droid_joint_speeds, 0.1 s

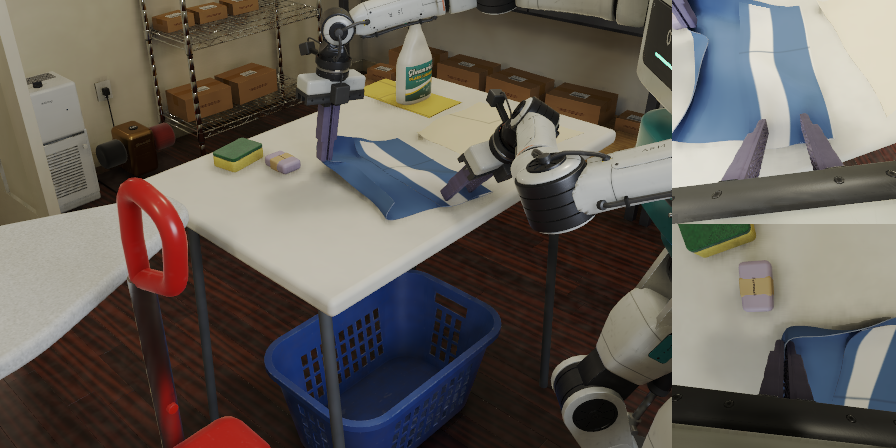R joints 90 38 -109 46 -76 69 -115, 632 -397 48, 13 2 -99, -84 -53 -12, 3. L joints 66 -14 -99 84 -146 59 -125, 371 -289 20, 36 -54 -76, -84 -55 0, 47. Torso joints 329. Camera 561 944 687, 3 -86 -51, -100 -2 -3

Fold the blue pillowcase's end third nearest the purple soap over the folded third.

[0.00, -0.01, 0.00, -0.01, 0.00, 0.00, 0.00, 0.96, 0.00, 0.00, 0.00, 0.00, 0.00, -0.01, 0.00, 0.63, 0.000]
